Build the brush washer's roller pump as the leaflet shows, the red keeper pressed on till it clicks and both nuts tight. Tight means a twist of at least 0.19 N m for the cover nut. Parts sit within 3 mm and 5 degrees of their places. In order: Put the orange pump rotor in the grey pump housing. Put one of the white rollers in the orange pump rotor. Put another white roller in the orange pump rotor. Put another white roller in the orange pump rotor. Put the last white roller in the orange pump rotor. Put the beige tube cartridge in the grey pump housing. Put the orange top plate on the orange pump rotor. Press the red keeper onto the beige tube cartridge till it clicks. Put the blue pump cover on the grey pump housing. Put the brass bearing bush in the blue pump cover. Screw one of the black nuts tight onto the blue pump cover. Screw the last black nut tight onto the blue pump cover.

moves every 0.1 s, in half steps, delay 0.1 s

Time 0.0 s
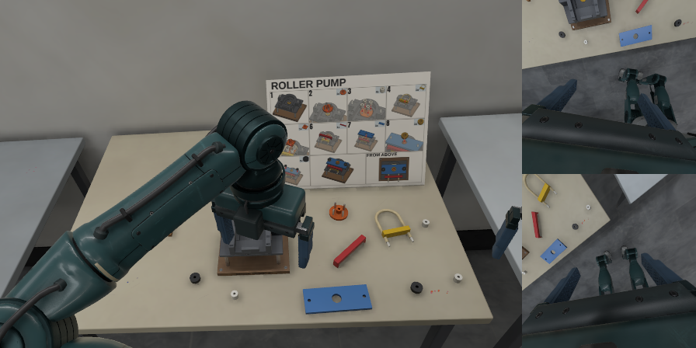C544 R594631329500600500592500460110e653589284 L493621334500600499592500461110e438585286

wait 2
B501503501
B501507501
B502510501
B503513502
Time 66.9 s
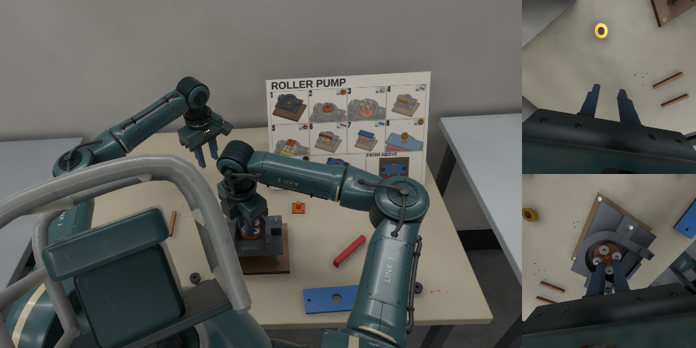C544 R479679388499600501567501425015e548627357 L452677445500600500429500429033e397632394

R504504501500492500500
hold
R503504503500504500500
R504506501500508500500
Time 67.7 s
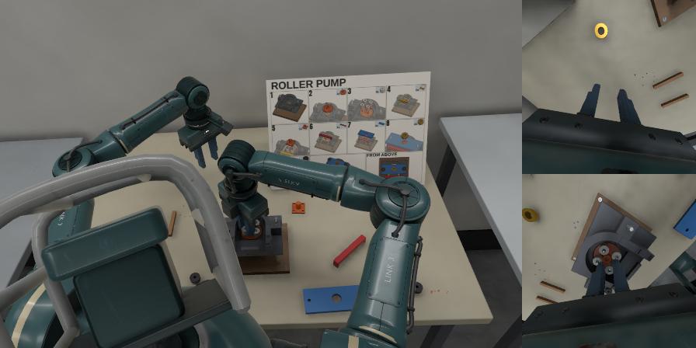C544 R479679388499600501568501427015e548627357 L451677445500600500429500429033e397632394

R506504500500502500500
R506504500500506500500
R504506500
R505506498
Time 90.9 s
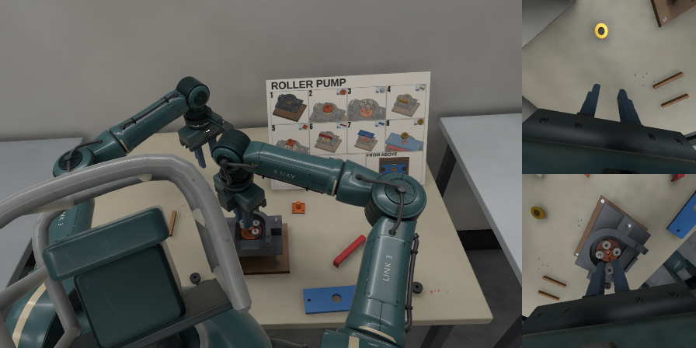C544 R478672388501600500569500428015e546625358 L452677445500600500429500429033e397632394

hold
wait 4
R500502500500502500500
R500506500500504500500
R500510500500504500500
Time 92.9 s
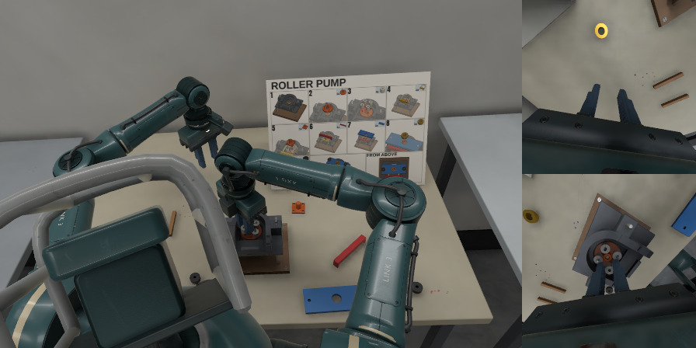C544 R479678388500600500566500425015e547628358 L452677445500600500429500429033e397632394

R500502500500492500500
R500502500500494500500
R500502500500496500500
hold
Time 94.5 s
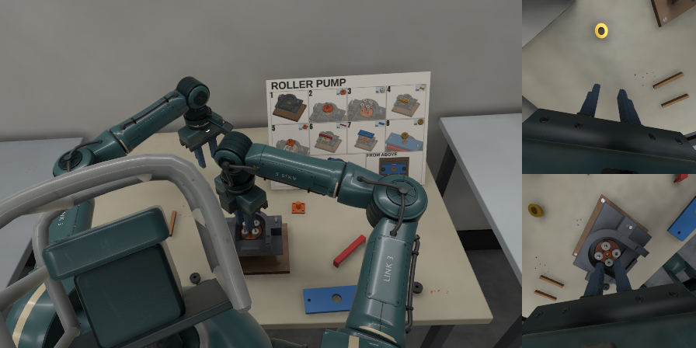C544 R480672388500600500571500429019e548626357 L451677445500600500429500429033e397632394

R602472509500518500500
R616496510500522500500
R620508511500522500500
R618514511500522500500
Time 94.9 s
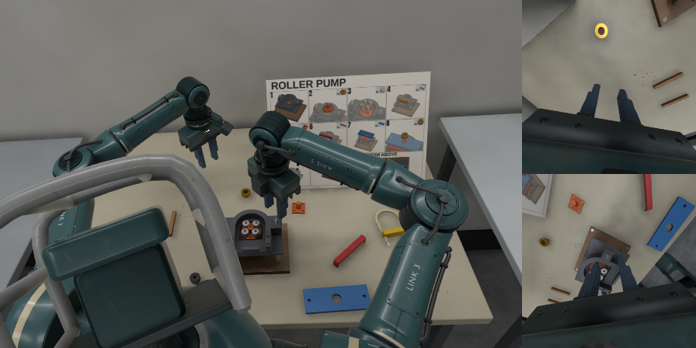C544 R500664390500600500562500421032e562624349 L452677445500600500429500429033e397632394

R620520511500522500500
R620526511501522498500e559516445
R617528512501522498500e549514450
R619526513500524500500e544518451
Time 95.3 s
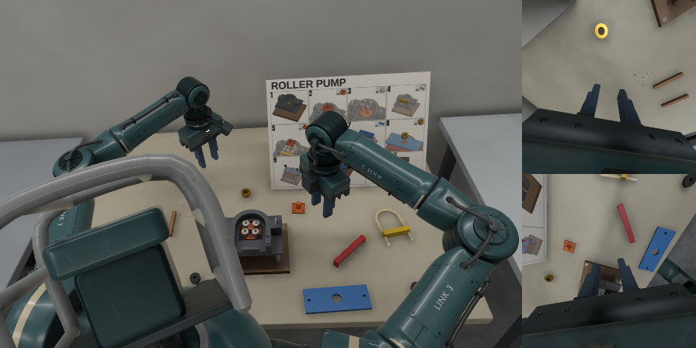C544 R525669392500600500548500412032e576628338 L452677445500600500429500429033e397632394

R617528512500524500500e536516456
R617530512500522500500
R617528512500522500500
R603542509500522500500
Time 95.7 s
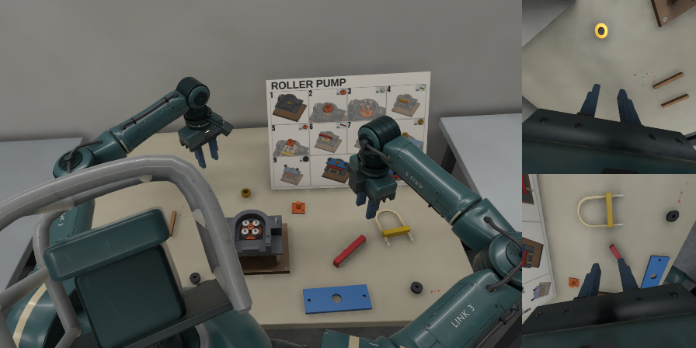C544 R553675395499600500531500405032e586632326 L452677445500600500429500429033e397632394

R584566509501520498500
R554572505501514498500
R525554503
R504532501
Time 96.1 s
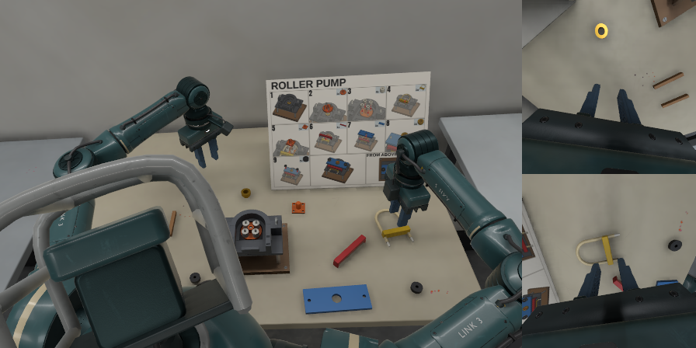C544 R568687396500600500519500402032e588637323 L452677445500600500429500429033e397632394

R499520502
R500512500
hold
hold
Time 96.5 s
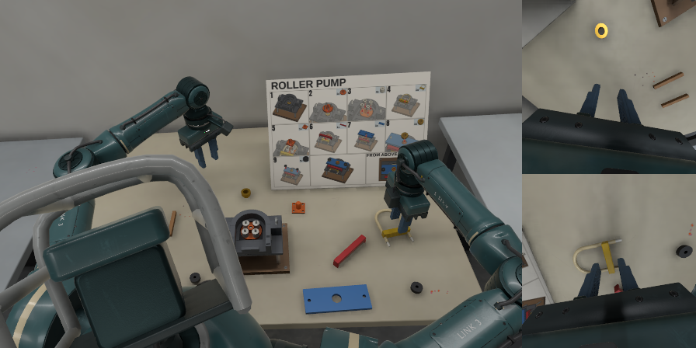C544 R569692396500600500519500402032e588639323 L452677445500600500429500429033e397632394

hold
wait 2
R499518502
R501536503500502500500
R501538503
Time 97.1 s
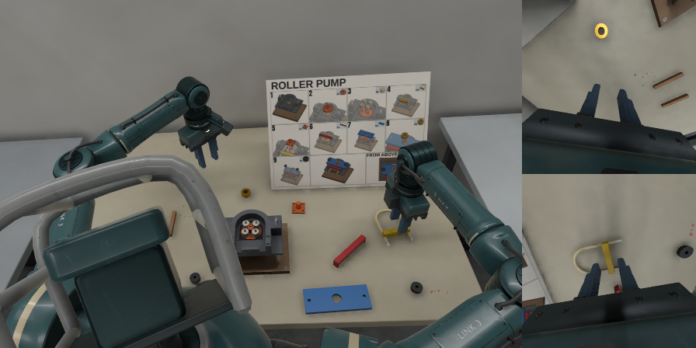C544 R569695396500600500519500402032e588640323 L452677445500600500429500429033e397632394

R499526502
R498512499
hold
hold
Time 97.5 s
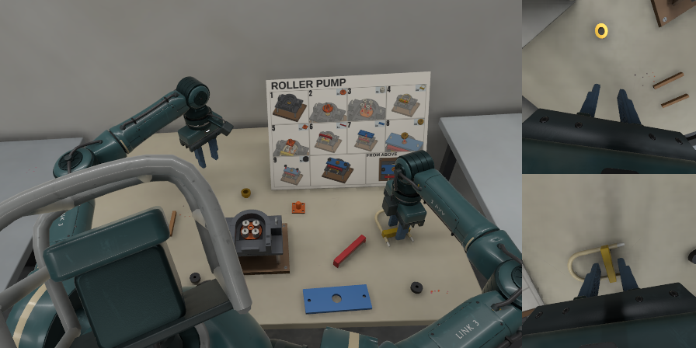C544 R569699396500600500518500402032e588642323 L452677445500600500429500429033e397632394

R502500501500500500468
hold
hold
hold
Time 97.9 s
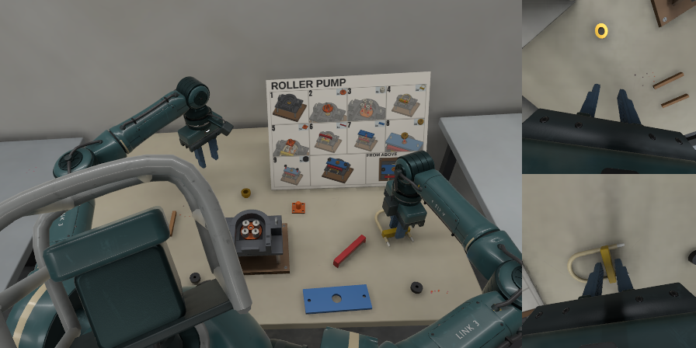C544 R569699396500600500518500402013e588642323 L452677445500600500429500429033e397632394

hold
hold
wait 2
R498478499
R496454499
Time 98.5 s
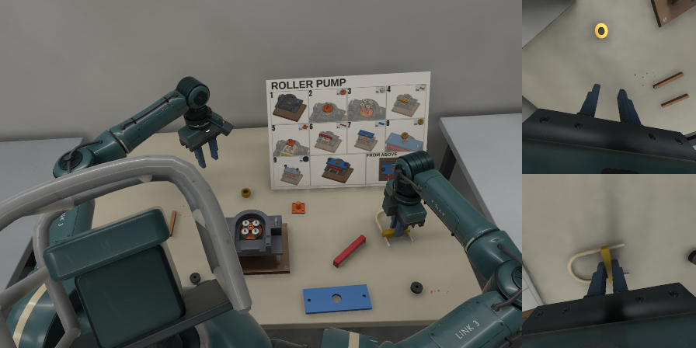C544 R569699396500600500518500402012e588642323 L452677445500600500429500429033e397632394

R481426495500502500500
R460412491e496462505
R430422486500504500500e491462512
R405440481500506500500
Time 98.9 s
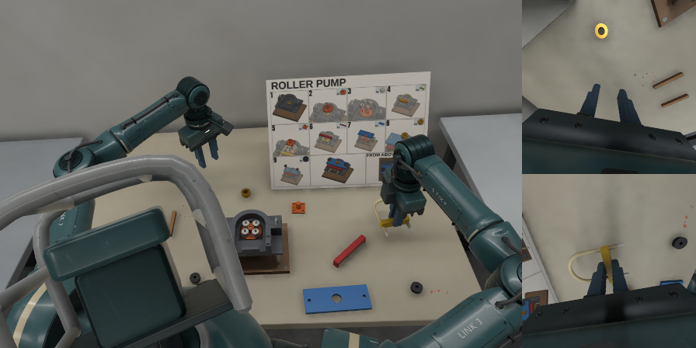C544 R565685395500600500517500401012e588636324 L452677445500600500429500429033e397632394

R393454477498508499500
R393454479497508501500
R391458478499508502500
R391458478499506502500
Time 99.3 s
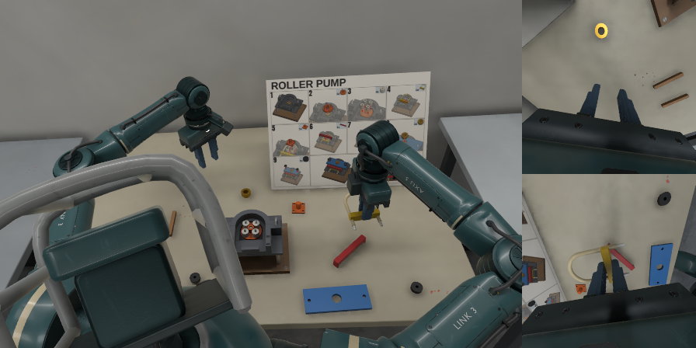C544 R543674391501600500512500401012e584631329 L452677445500600500429500429033e397632394

R390462475500506500500
R389466477500508500500
R387474476499508502500e446468548
R387480476497506501500
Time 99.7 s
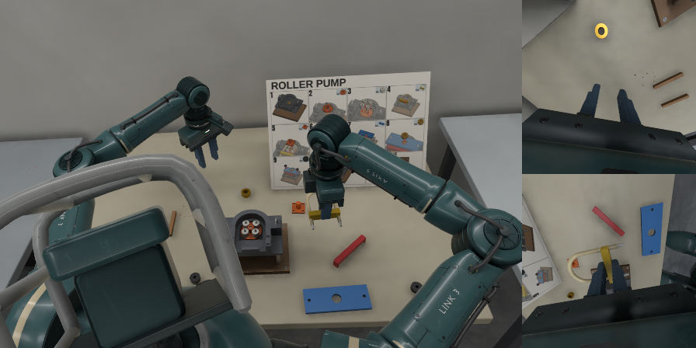C544 R517665386501600500505500400012e572623341 L452677445500600500429500429033e397632394

R385490476500506500500
R384498478500508500500
R390514480499506502500
R404528483499504502500
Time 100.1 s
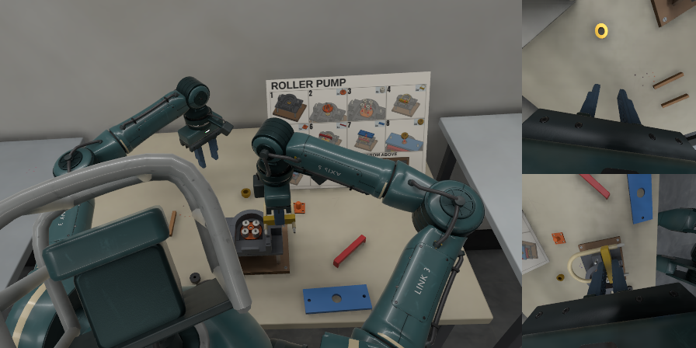C544 R495663381501600500501500400012e561620349 L452677445500600500429500429033e397632394

R440536488
R474534495
R496524499
R500518500
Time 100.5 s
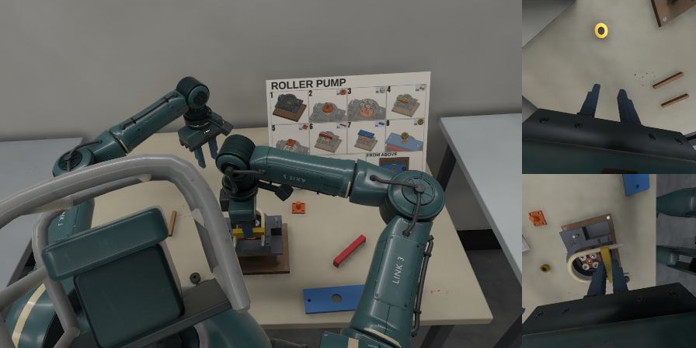C544 R481669379500600499499499400012e552622354 L452677445500600500429500429033e397632394

R500510500
R500506500
hold
hold
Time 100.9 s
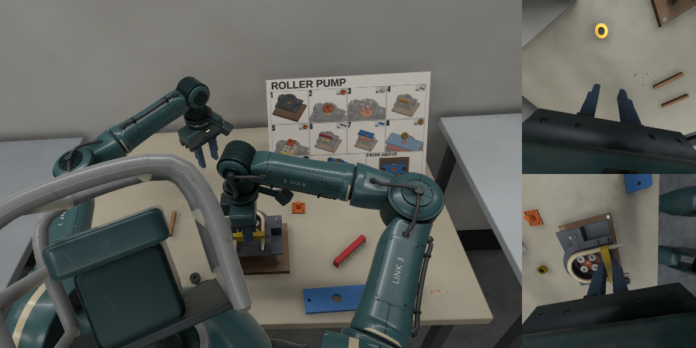C544 R481672379500600500499500400012e552623355 L452677445500600500429500429033e397632394

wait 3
R499502502
R499506502502500501500
R499510502
R500512500
